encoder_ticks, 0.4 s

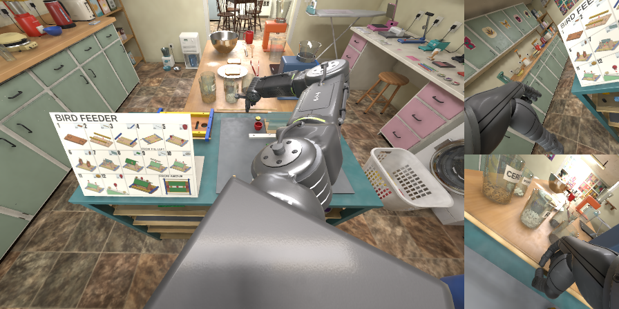R joints 57 96 -87 77 64 -36 68, 373 -712 42, 7 4 -100, 47 -89 0, 0, tips 15 29 90, 16 45 91, 6 38 54, -9 35 48, -18 34 44. L joints 93 62 -97 125 43 -55 65, 532 171 186, 25 -6 -97, -93 25 -26, 81, tips 13 10 103, 18 -89 104, 3 -90 105, -11 -90 102, -24 -88 86. Torso joints 748. Base. Head -60 52. Camera 90 -67 551, 31 -53 -79, -87 -50 0
2697,3135,1063,2926,2774,1636,2821,0,15,29,90,16,45,91,6,38,54,-9,35,48,-18,34,44,3108,2748,947,3467,2540,1418,2783,81,13,10,103,18,-89,104,3,-90,105,-11,-90,102,-24,-88,86,748,0,0,2048,1366,2639

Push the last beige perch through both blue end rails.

2693,3121,1060,2907,2769,1634,2842,0,15,33,89,17,40,89,6,38,54,-8,35,48,-18,34,44,3108,2749,947,3468,2540,1418,2783,81,13,10,103,18,-89,104,3,-90,105,-11,-90,102,-24,-88,86,748,0,0,2048,1367,2639
